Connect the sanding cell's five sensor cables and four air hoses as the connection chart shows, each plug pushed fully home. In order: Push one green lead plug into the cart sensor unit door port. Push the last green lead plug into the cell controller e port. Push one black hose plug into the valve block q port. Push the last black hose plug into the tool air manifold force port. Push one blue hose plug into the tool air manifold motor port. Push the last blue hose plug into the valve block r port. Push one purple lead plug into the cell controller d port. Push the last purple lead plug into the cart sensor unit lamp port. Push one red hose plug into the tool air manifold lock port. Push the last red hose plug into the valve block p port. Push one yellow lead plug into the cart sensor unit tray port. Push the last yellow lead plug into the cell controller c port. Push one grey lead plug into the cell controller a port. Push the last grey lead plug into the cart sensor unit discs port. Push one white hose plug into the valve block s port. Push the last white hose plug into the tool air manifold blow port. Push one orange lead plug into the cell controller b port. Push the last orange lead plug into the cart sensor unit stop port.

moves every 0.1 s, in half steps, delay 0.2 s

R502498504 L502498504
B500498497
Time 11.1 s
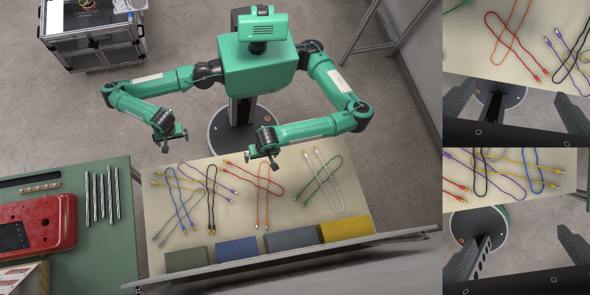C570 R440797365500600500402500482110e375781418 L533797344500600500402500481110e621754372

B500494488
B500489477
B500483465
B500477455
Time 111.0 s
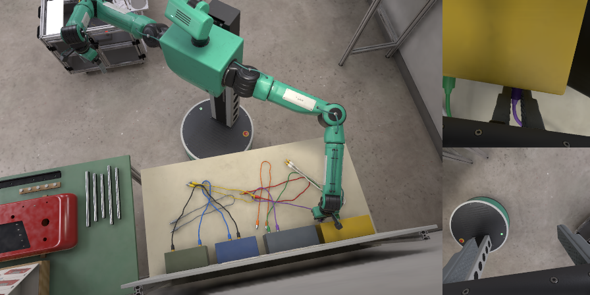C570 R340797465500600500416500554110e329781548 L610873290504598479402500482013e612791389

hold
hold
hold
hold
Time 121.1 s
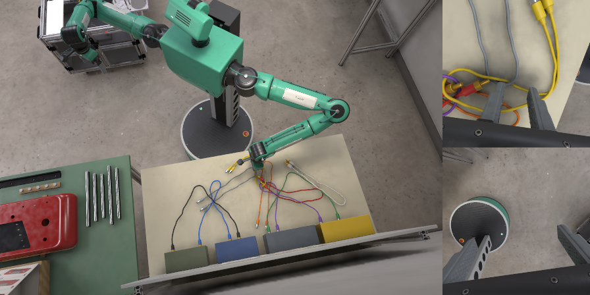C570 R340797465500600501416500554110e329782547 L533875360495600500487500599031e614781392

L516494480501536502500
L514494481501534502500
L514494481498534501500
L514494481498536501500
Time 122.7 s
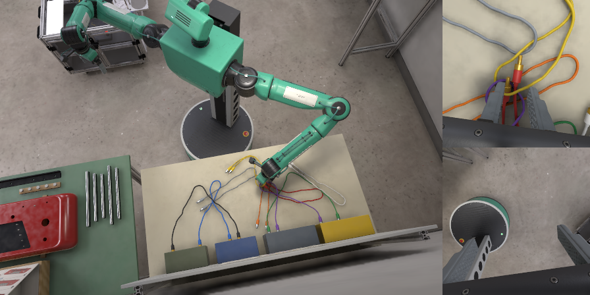C570 R340797465500600501416500554110e329782548 L543871343495600506569499572031e614781393

L487518518493496495500
L491536516
L498552508497498499497
L499552503
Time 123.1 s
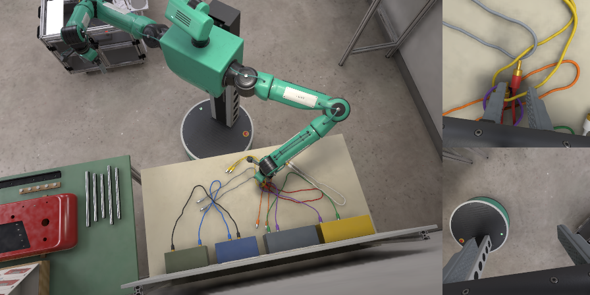C570 R340797465500600501416500554110e329782547 L542875346497600503568500573028e613781391

L499542503500500500497
L499526503
L501510502
L501502502
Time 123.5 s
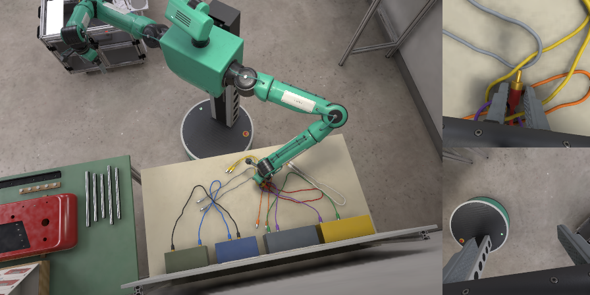C570 R340797465500600501416500554110e329782548 L541885346497600503568500574022e611782386

hold
hold
L500498500500500500497
hold
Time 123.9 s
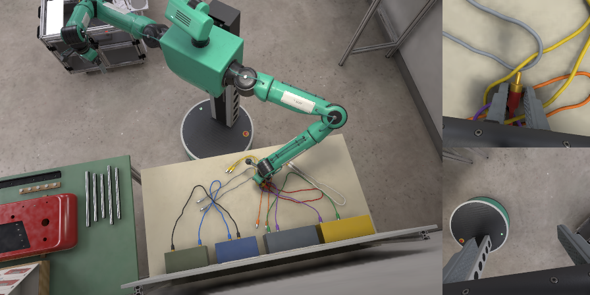C570 R340797465500600501416500554110e329782548 L541885346497600502568500574022e610782386

hold
L501498502500500500497
hold
L501498502500500500497
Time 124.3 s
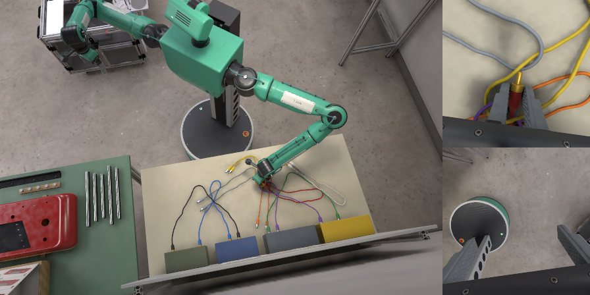C570 R340797465500600501416500554110e329782548 L541885346497600503568500574016e610782385

hold
hold
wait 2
L501486502498500501492
L498470501498500501492
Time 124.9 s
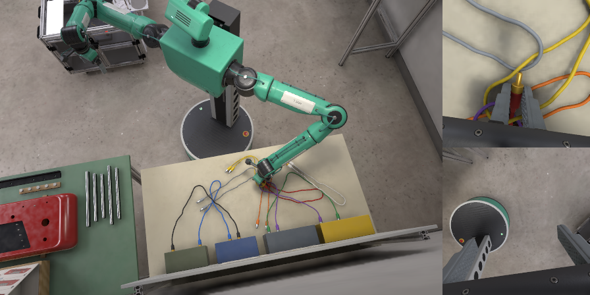C570 R340797465500600501416500554110e329782548 L541885346497600503568500574016e610782385

L491448496500496500492
L482430487503488501500e506506511
Re500498500 L467422477501470502500
L454422466501452502500
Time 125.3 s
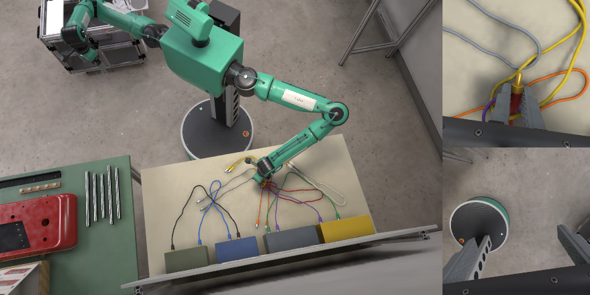C570 R340797465500600501416500554110e329782547 L539875344496600503564500577015e612781389

L447426463501444502500
L443432458502442504500
L438442454502442504500
L432454451501442502500
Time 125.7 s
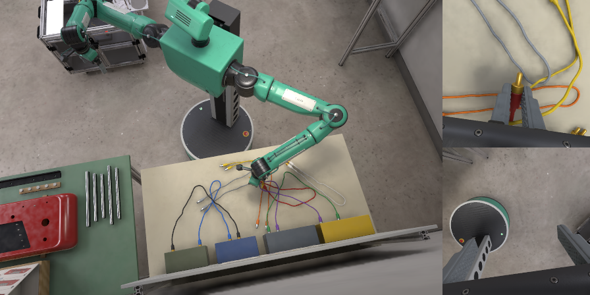C570 R340797465500600501416500554110e329781548 L528859336494600501529500596015e609783382

L425470448499442503500
L423482444499440503500
L423494444499442503500
L421502443497442504500e434500427
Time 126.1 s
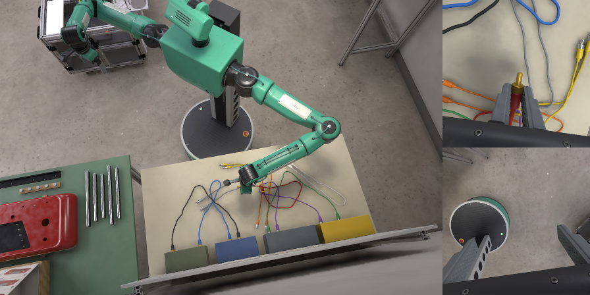C570 R340797465500600501416500554110e329781548 L512852324493600499484500599015e598784366

Re498504496 L423506444497442504500e431498433
L423506444497440504500e426502436
L422506445499440503500e423504440
L421506443497440504500
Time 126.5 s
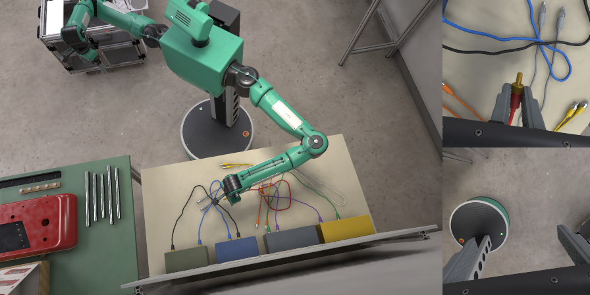C570 R340797465500600501416500554110e329781548 L494853311492600494443500582015e583784351

L423506444496442502500
L423508444496442502500
L425508443496442502500
L425510443496442502500e405504461
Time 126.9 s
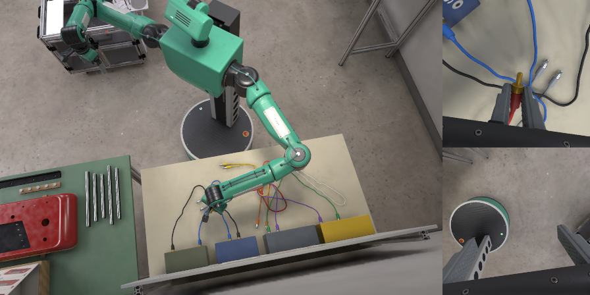C570 R340797465500600501416500554110e329781548 L477855298495599490413501549015e564786340

L431514442496444502500
L439518442496446502500
L449526444498450501500
L457530444497456499500
